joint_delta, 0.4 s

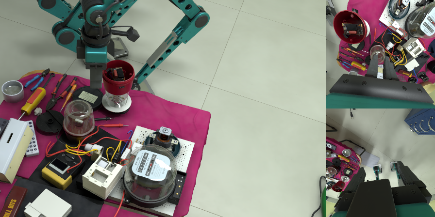R joints 74 7 -78 77 -108 96 -112, 472 21 365, 0 0 -100, 0 -100 0, 94. L joints -30 90 -11 97 78 -49 -8, 294 533 220, 3 8 -100, 36 93 9, 19. Torso joints 31. Camera 583 1290 1065, -36 -55 -75, -89 43 12

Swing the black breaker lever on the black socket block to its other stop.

L641347440293448490163481
